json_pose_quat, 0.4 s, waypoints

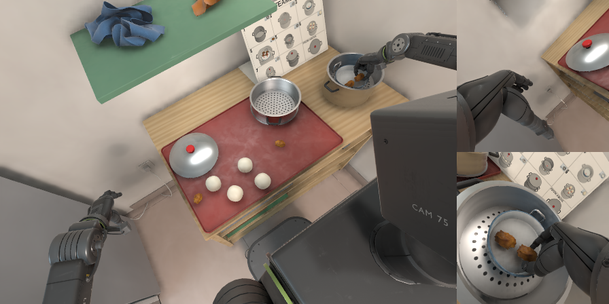R 459 -602 85, -9 0 -100, 100 -3 -9, 14, tips 12 21 104, 13 58 105, 5 36 58, -8 35 51, -18 33 46. L 449 405 208, 9 -1 -100, -99 14 -9, 81, tips 13 10 103, 18 -89 104, 3 -90 105, -11 -90 102, -24 -88 86. Base. Camera 133 146 793, 44 -15 -89, -53 -84 -13
{"right": {"position": [0.459, -0.602, 0.085], "rotation": [0.034, -0.716, -0.696, 0.032], "gripper": 0.014, "thumb": [0.012, 0.021, 0.104], "index": [0.013, 0.058, 0.105], "middle": [0.005, 0.036, 0.058], "ring": [-0.008, 0.035, 0.051], "little": [-0.018, 0.033, 0.046]}, "left": {"position": [0.449, 0.405, 0.208], "rotation": [0.029, -0.656, 0.754, -0.034], "gripper": 0.081, "thumb": [0.013, 0.010, 0.103], "index": [0.018, -0.089, 0.104], "middle": [0.003, -0.090, 0.105], "ring": [-0.011, -0.090, 0.102], "little": [-0.024, -0.088, 0.086]}, "base": [0.000, 0.000, 0.000]}

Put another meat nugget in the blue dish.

{"right": {"position": [0.459, -0.602, 0.075], "rotation": [0.034, -0.717, -0.696, 0.032], "gripper": 0.000, "thumb": [0.012, 0.025, 0.103], "index": [0.014, 0.054, 0.105]}, "left": {"rotation": [0.029, -0.656, 0.754, -0.035]}}
